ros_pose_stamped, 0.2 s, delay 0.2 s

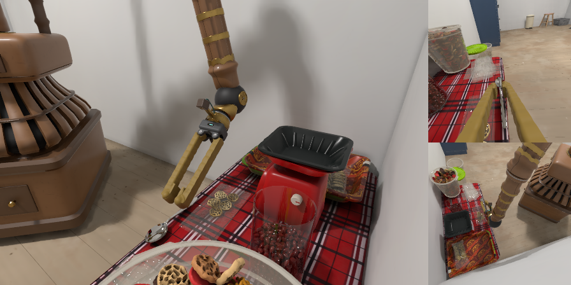R 573 628 62, 63 -56 -54, -66 -75 0, 15. Camera 1043 641 426, -89 15 -43, 17 98 -1
pose: {position: {x: 0.5731, y: 0.6282, z: 0.0619}, orientation: {x: 0.822, y: -0.310, z: 0.446, w: 0.171}}
gripper: {position: 0.0150}

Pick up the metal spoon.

pose: {position: {x: 0.5817, y: 0.6204, z: 0.0330}, orientation: {x: 0.822, y: -0.309, z: 0.447, w: 0.170}}
